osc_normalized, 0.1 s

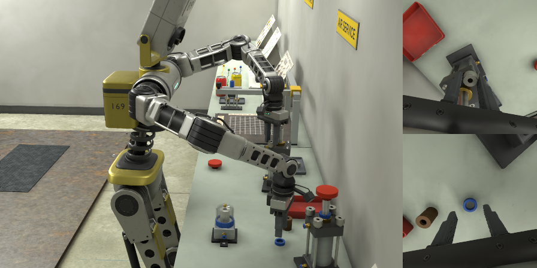R 476 -294 54, 0 0 -100, -28 -96 0, 50. L 448 87 197, 0 0 -100, -70 71 0, 29. Base. Camera 388 -1694 865, -10 93 -34, 99 11 0

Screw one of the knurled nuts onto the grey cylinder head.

[0.000, 0.000, 0.000, 0.000, 0.000, 0.000, 0.09, 0.000, 0.000, 0.000, 0.000, -0.001, 0.285, 0.48, 0.000, 0.000, 0.000]
